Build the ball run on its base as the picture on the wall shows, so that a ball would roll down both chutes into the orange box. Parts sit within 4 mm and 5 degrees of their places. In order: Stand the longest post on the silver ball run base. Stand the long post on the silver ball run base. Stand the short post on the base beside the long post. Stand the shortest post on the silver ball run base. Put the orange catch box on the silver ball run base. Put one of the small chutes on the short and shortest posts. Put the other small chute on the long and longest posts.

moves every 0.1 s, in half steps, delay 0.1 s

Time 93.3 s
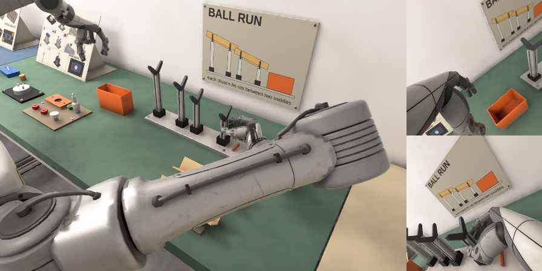C536 R523626437425529559562499579021t516533633i527570635m508570635r489547560e546557324 L404593502499600499442499419069t512492634i525406635m507406635r489456571e312563449

R545456460t498489500i499512500m499511500r500498507e499468466
R534448462t498491500i499510500m499510500r500499506
R519444465i500506500m499506500e499468456
R508454474i500501500
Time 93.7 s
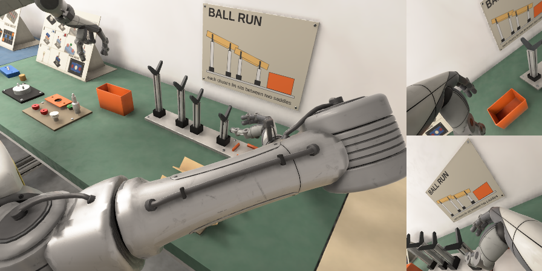C536 R532618430425529560562499579049t513519634i526585635m507584635r489544569e546550315 L404593502499600499442499419069t512492634i525406635m507406635r489456571e312564449

Rr500500501
hold
R500500500500498500500
hold
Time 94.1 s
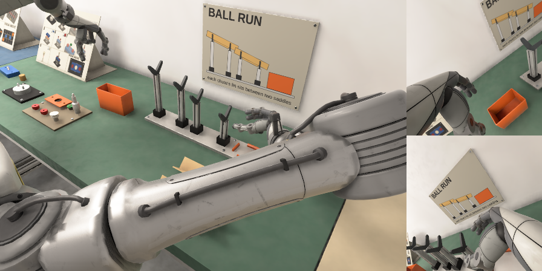C536 R533612426425529559562499579054t513516634i526586635m507586635r489543571e546547311 L404593502499600499442499419069t512492634i525406635m507406635r489456571e312563449

hold
hold
hold
hold
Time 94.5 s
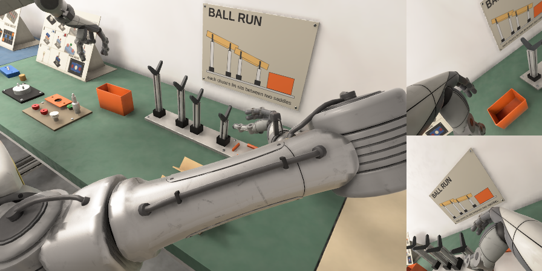C536 R533612426425529559561499579054t513516634i526586635m507586635r489543571e546546311 L404593502499600499442499419069t512492634i525406635m507406635r489456571e312563449

R504496499500502497500e502510496
R512494499501508492500
R525492496501516484500
R540486492499522476500
R552484486496526468500e510516447
